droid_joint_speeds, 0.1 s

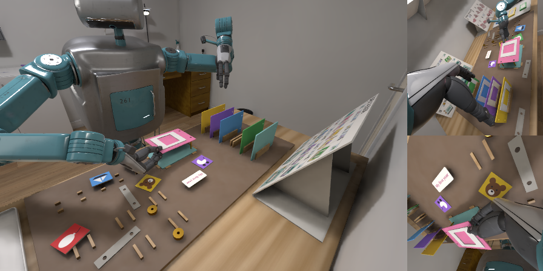R joints 76 52 -67 100 118 -65 112, 494 -97 873, -20 98 -3, 4 -2 -100, 0, tips 16 42 124, 21 54 125, 4 53 125. L joints 83 65 -28 125 96 -94 17, 442 257 1032, 0 0 -100, -76 65 0, 96, tips 15 12 123, 21 -106 124, 4 -106 125. Torso joints 175. Base. Camera 934 -351 1230, -59 62 -52, 71 70 4

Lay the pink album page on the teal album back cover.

[0.00, -0.03, -0.02, -0.02, -0.02, 0.01, 0.00, 1.00, -0.010, 0.005, -0.008, 0.000, 0.000, 0.000, -0.001, -0.017, -0.018, -0.01, 0.00, 0.00, -0.01, 0.00, 0.01, -0.01, 0.00, 0.000, 0.000, 0.000, 0.000, 0.000, 0.000, 0.000, 0.000, 0.000, 0.000, 0.000, 0.000, 0.00]
